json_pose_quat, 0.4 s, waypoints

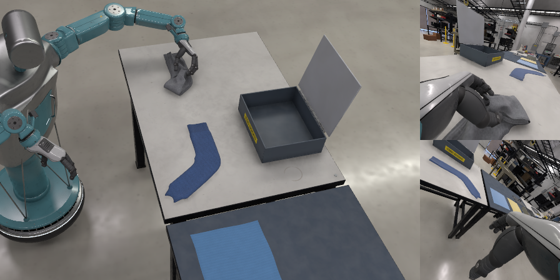R 466 -285 154, 0 0 -100, 100 -1 0, 93, tips 15 -7 124, 22 101 125, 4 101 125. L 605 455 45, -5 -81 -58, -100 6 0, 42, tips 15 -18 124, 21 -76 125, 4 -76 125. Base. Camera 1169 -1028 1379, -18 64 -75, 94 33 6
{"right": {"position": [0.466, -0.285, 0.154], "rotation": [0.002, 0.712, 0.702, -0.001], "gripper": 0.093, "thumb": [0.015, -0.007, 0.124], "index": [0.022, 0.101, 0.125], "middle": [0.004, 0.101, 0.125]}, "left": {"position": [0.605, 0.455, 0.045], "rotation": [0.333, 0.608, -0.648, 0.316], "gripper": 0.042, "thumb": [0.015, -0.018, 0.124], "index": [0.021, -0.076, 0.125], "middle": [0.004, -0.076, 0.125]}, "base": [0.000, 0.000, 0.000]}

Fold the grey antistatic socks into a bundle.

{"right": {"middle": [0.004, 0.100, 0.125]}, "left": {"position": [0.604, 0.462, 0.050], "rotation": [0.330, 0.614, -0.644, 0.314], "gripper": 0.062, "thumb": [0.015, -0.009, 0.124], "index": [0.021, -0.085, 0.125], "middle": [0.004, -0.085, 0.125]}}
